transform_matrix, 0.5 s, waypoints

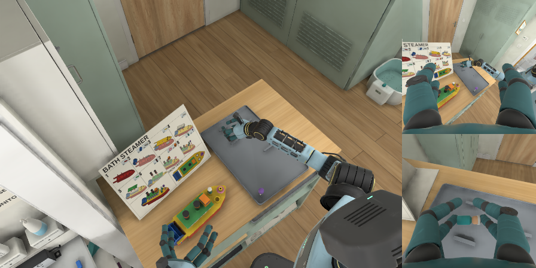R 543 -489 67, 75 -16 -64, -21 -98 0, 17, tips 19 -19 129, 19 14 128, -19 28 131, -19 -28 131. L 415 72 423, 25 -95 -18, -87 -30 38, 112, tips 19 66 131, 19 -66 131, -19 -66 131, -19 66 131. Base. Camera 254 215 1241, 28 -45 -85, -89 -45 -6
right matrix: 0.627 -0.207 0.751 0.543 -0.133 -0.978 -0.159 -0.489 0.767 0.000 -0.641 0.067; gripper: 0.017; thumb: 0.019 -0.019 0.129; index: 0.019 0.014 0.128; middle: -0.019 0.028 0.131; ring: -0.019 -0.028 0.131
left matrix: 0.416 -0.875 0.249 0.415 -0.064 -0.302 -0.951 0.072 0.907 0.380 -0.181 0.423; gripper: 0.112; thumb: 0.019 0.066 0.131; index: 0.019 -0.066 0.131; middle: -0.019 -0.066 0.131; ring: -0.019 0.066 0.131
base: 0.000 0.000 0.000

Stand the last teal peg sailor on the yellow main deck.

right matrix: 0.512 -0.605 0.610 0.459 -0.383 -0.796 -0.468 -0.440 0.769 0.006 -0.640 0.072; gripper: 0.016; index: 0.019 0.014 0.127; middle: -0.019 0.014 0.127; ring: -0.019 -0.015 0.127
left matrix: 0.415 -0.875 0.250 0.415 -0.063 -0.302 -0.951 0.073 0.908 0.379 -0.180 0.423
